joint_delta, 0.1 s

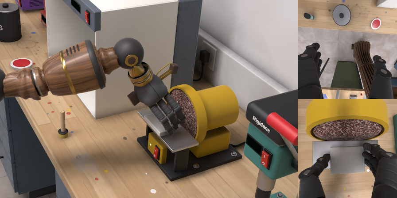R joints 43 29 61 24 -78 72, 740 -527 139, 47 -9 -88, 3 -99 12, 79, tips 0 -52 145, 23 46 147, 0 45 146, -23 51 146. L joints -8 142 120 -45 59 -69, 436 370 368, 0 0 -100, 0 -100 0, 126, tips 0 76 145, 23 -74 147, 0 -74 147, -23 -74 147. Torso joints 830. Camera 141 -1450 879, 43 73 -53, 88 -47 6

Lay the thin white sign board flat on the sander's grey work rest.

R507492477491518494485t500503500i500500500m500499500r500495500 L499500499500500500500
